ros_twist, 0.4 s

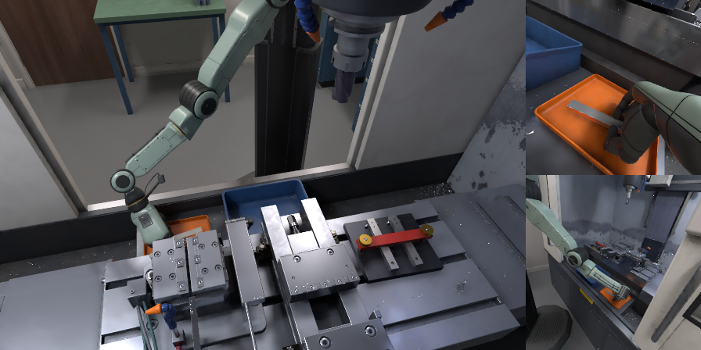R 661 -94 744, -21 20 -96, 68 73 0, 5, tips 22 38 128, 24 72 131, 8 52 80, -13 49 71. Base. Camera 1119 414 1730, -64 -26 -73, -39 92 2

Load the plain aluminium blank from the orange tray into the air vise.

twist: {linear: {x: 0.001, y: 0.000, z: 0.078}, angular: {x: 0.03, y: -0.02, z: -0.07}}
gripper: {position: 0.000}
thumb: {thumb_x: 0.000, thumb_y: 0.000, thumb_z: 0.000}
index: {index_x: 0.000, index_y: -0.002, index_z: -0.001}
middle: {middle_x: 0.000, middle_y: 0.003, middle_z: -0.006}
ring: {ring_x: 0.000, ring_y: 0.001, ring_z: -0.004}
cmd_vel: {linear: {x: 0.000, y: 0.000}, angular: {z: 0.000}}
